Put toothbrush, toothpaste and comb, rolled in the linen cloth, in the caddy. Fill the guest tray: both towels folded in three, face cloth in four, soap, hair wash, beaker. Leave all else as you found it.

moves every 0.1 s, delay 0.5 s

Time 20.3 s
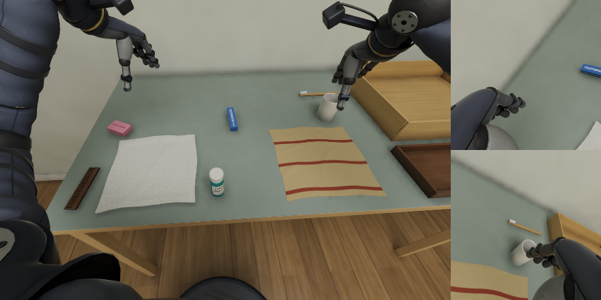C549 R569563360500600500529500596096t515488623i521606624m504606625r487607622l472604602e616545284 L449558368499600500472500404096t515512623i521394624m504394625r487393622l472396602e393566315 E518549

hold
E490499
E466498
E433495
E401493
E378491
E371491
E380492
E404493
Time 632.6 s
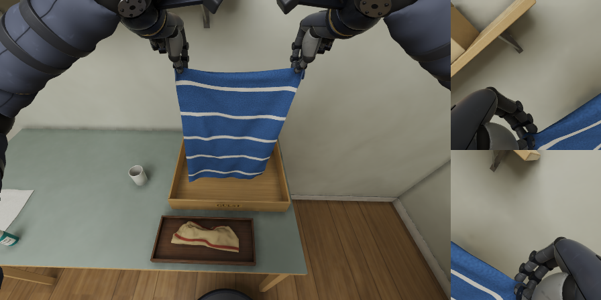C548 R541548361500598521499479598000t519544621i523559625m505552622r490543556l478542551e610545307 L476548360499598521502521402000t514456622i524443624m506442625r490457556l478458551e405543312 E500549

hold
hold
hold
hold
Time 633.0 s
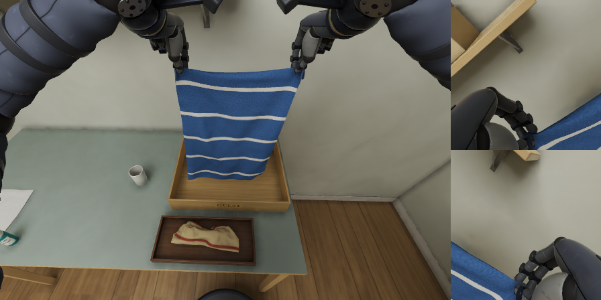C548 R541548361500598521499479598000t519544621i523559625m505552622r490543556l478542551e610545307 L476548360499598521502521402000t514456622i524443624m506442625r490457556l478458551e405543312 E500549

hold
hold
R501499501 L501499502
R503497504 L503498505
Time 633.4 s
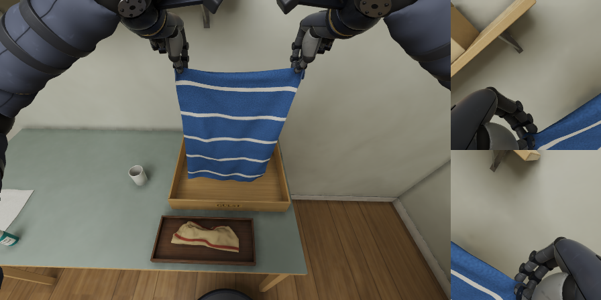C548 R541548361500598521499479598000t519544621i523559625m505552622r490543556l478542551e610545307 L476548360499598521502521402000t514456622i524443624m506442625r490457556l478458551e405543312 E500549

R506494507 L506497508
R508493509501501500500 L508496510501501500500
R510491512 L510495512
R511490513501501500500 L511495514501501500500
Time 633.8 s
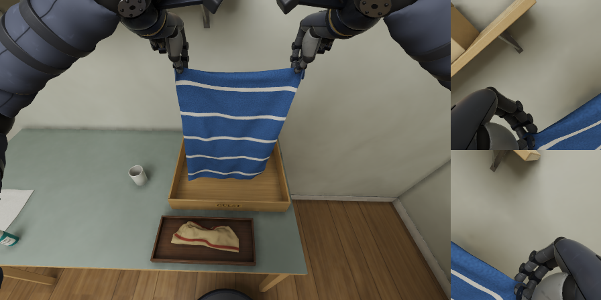C548 R541548361500598521499479598000t519544621i523559625m505552622r490543556l478542551e610545307 L476548361499598521502521402000t514456622i524443624m506442625r490457556l478458551e405543312 E500549

R511490514501501500500 L512494515502501500500
R511491514502501500500 L512493516
R510492512 L511494514501501500500
R510493509501501500500 L509495512
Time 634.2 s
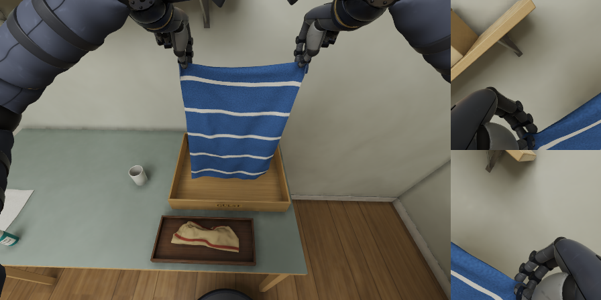C548 R545545365500598522499478598000t519544621i523559625m505552622r490543556l478542551e610544306 L479547365499598522501522402000t514456622i524443624m506442625r490457556l478458551e409542314 E500549

R507494506 L507496508
R504495503 L504497505501500500500
R501497501
L500500500
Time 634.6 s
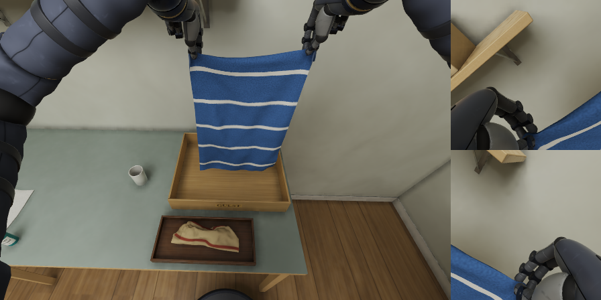C548 R549541371500597524500476597000t519544621i523559625m505552622r490543556l478542551e611543306 L484544372499597523500523403000t514456622i524443624m506442625r490457556l478458551e414540316 E500549

hold
hold
hold
R501502500 L500501499
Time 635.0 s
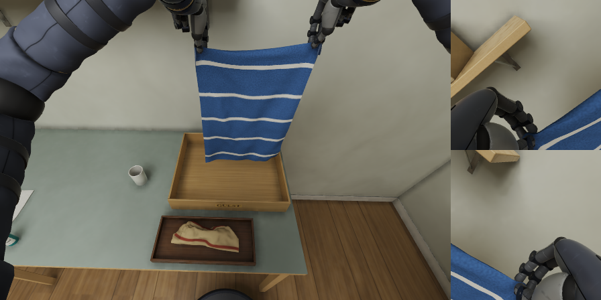C548 R551539373500597524501476597000t519544621i523559625m505552622r490543556l478542551e611542306 L486543375499597524499524403000t514456622i524443624m506442625r490457556l478458551e417540317 E500549

R500507500e501506499 L500506499e498505499
R500513499e501513499 L499513500e499512499
R500519500e500519500 L499519500e500520500
R500524501e501523500 L500523500e499523500
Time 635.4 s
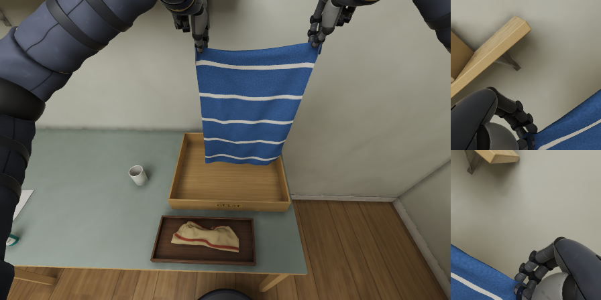C548 R551539373500597524501476597000t519544621i523559625m505552622r490543556l478542551e611542306 L486543375499597524499524403000t514456622i524443624m506442625r490457556l478458551e417540317 E500549

R500526500e502523499 L501525500e498523500
R500521499e501520499 L500522500e499520500
R500518499e500519500 L500519500e499519500
R500516499e500517500 L500516499e500517500
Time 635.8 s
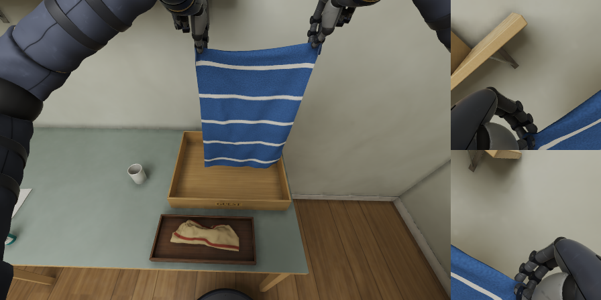C548 R551539373500597524501476597000t519544621i523559625m505552622r490543556l478542551e611542306 L486543375499597524500524403000t514456622i524443624m506442625r490457556l478458551e417540317 E500549

R500516500e500516500 L500515499e500517500
R500516500e500517500 L500516500e500517500
R500517500e500517500 L500517500e500517500
R500517500e500517500 L500517500e500518500
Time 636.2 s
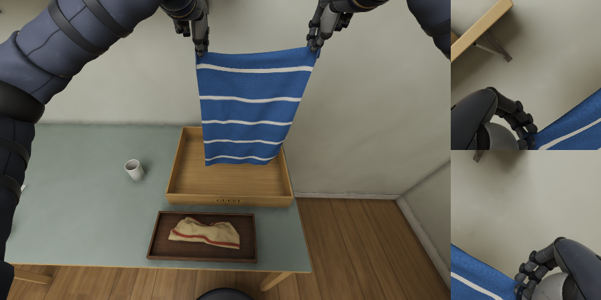C548 R551541373500597524501476597000t519544621i523559625m505552622r490543556l478542551e611544305 L486545375499597524499524403000t514456622i524443624m506442625r490457556l478458551e416541317 E500549

R500517500e500518500 L500517500e499518500
R500515499e500516500 L500515499e500516500
R500515499e500516500 L500515499e499515499
R500518499e500519500 L500518499e499519499
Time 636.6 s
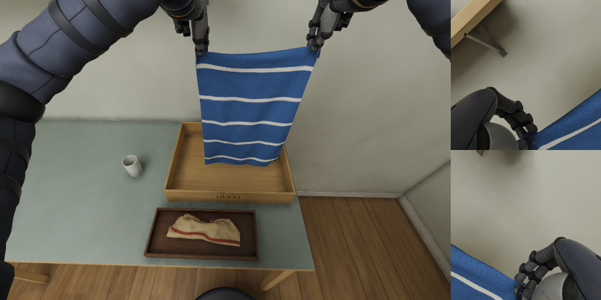C548 R551541373500597524501476597000t519544621i523559625m505552622r490543556l478542551e611543305 L486545375499597524499524403000t514456622i524443624m506442625r490457556l478458551e416541317 E500549

R500520500e500521500 L500520500e500522500
R500518500e499519500 L500518500e500520500
R500512500e499515501 L500512500e500514499
L499505500e501506500
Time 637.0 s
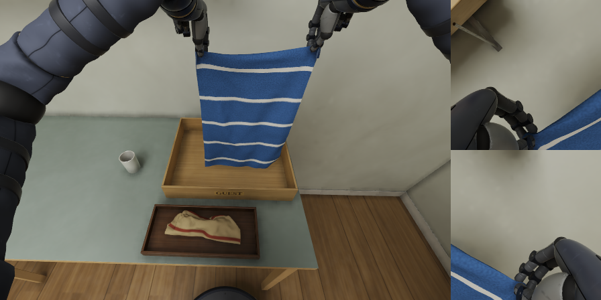C548 R551541373500597524501476597000t519544621i523559625m505552622r490543556l478542551e611543305 L486545374499597524499524403000t514456622i524443624m506442625r490457556l478458551e416540317 E500549

hold
hold
hold
hold
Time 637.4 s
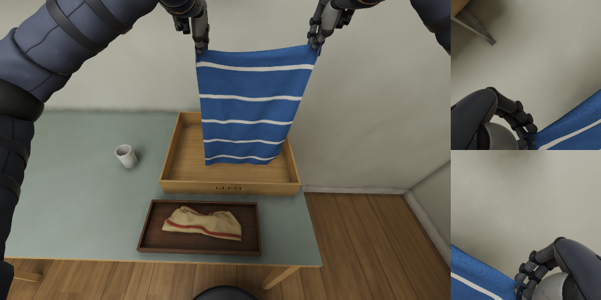C548 R551539373500597524501476597000t519544621i523559625m505552622r490543556l478542551e611542305 L486543374499597524499524403000t514456622i524443624m506442625r490457556l478458551e416539316 E500549

hold
R500501503 L500501502
R500502505 L500502504
R500504508 L500504507
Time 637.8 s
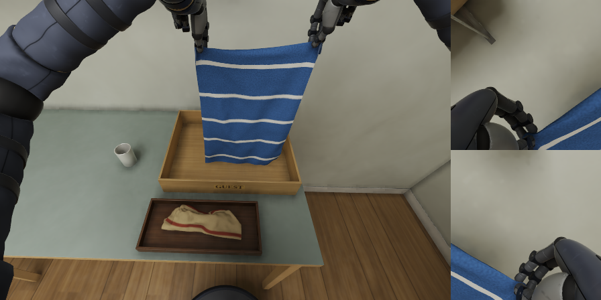C548 R551539373500597524501476597000t519544621i523559625m505552622r490543556l478542551e611542306 L486543375499597524499524403000t514456622i524443624m506442625r490457556l478458551e417539317 E500549

R500506511 L500505511
R500507515 L500507515
R500507518 L500508517
R500507519500501501500 L500508518
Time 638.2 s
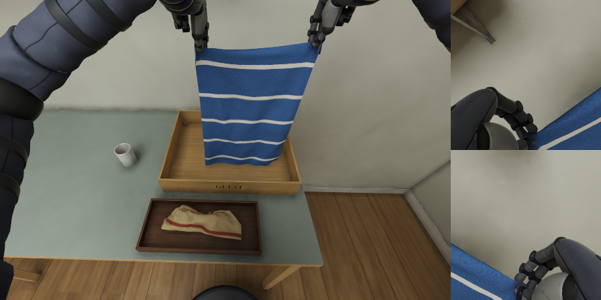C548 R551539374500597524501476597000t519544621i523559625m505552622r490543556l478542551e611542306 L486543376499597524499524403000t514456622i524443624m506442625r490457556l478458551e417540317 E500549

R500508519 L501506518
R500508519 L500506518
R501507519 L500506518
R500507519 L500507518
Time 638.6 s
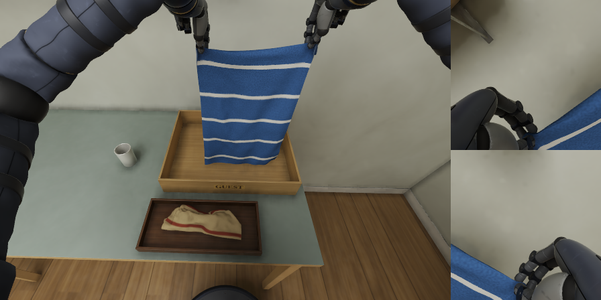C548 R551542380500597524501476597000t519544621i523559625m505552622r490543556l478542551e609544308 L486546382499597524499524403000t514456622i524443624m506442625r490457556l478458551e418541318 E500549

R500507519 L500507518
R500506519 L500507519
R500506519 L500506519
R501506519 L501505519
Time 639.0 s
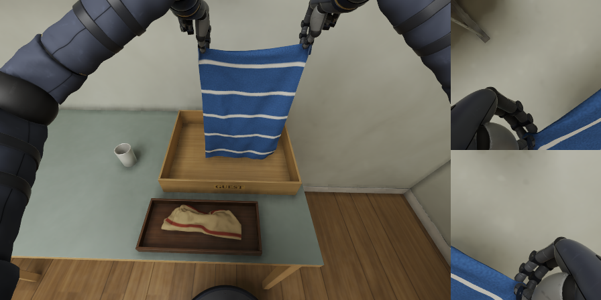C548 R551545388500597524502476597000t519544621i523559625m505552622r490543556l478542551e606545309 L486549389499597524499524403000t514456622i524443624m506442625r490457556l478458551e420542318 E500549

R501505519 L502504519
R501504519501500500500 L502505519
R500504519 L501505519
R500504517e492497504 L500504517
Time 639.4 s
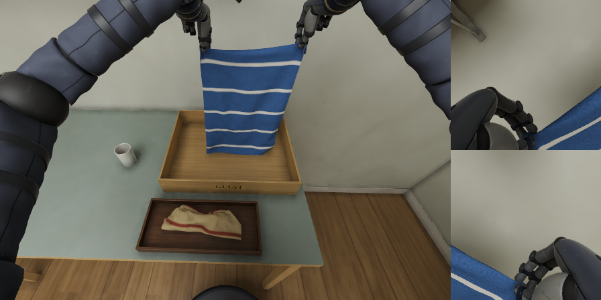C548 R551549397500597524502476597000t519544621i523559625m505552622r490543556l478542551e602546313 L486552398499597524499524403000t514456622i524443624m506442625r490457556l478458551e424544320 E500549

R500503514 L500503515
R500501510 L500502511
R500501506 L499501507
R500500503
